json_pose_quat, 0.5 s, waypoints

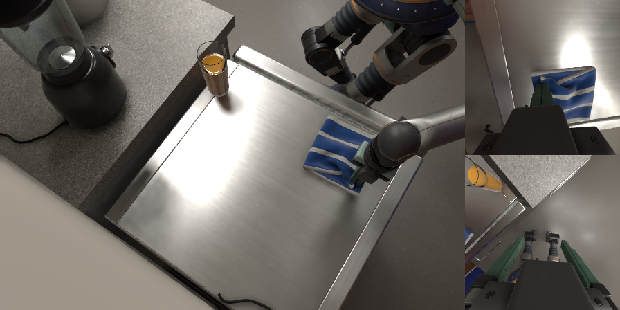R 410 16 256, 0 0 -100, 0 -100 0, 80. L 290 552 21, 10 -10 -99, 73 -66 14, 2. Camera 550 845 941, 0 -41 -91, -98 19 -9
{"right": {"position": [0.410, 0.016, 0.256], "rotation": [0.000, -1.000, 0.000, 0.000], "gripper": 0.080}, "left": {"position": [0.290, 0.552, 0.021], "rotation": [0.065, 0.912, 0.404, 0.028], "gripper": 0.002}}

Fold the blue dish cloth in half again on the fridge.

{"left": {"position": [0.284, 0.561, 0.037], "rotation": [0.164, 0.899, 0.399, 0.077], "gripper": 0.005}}
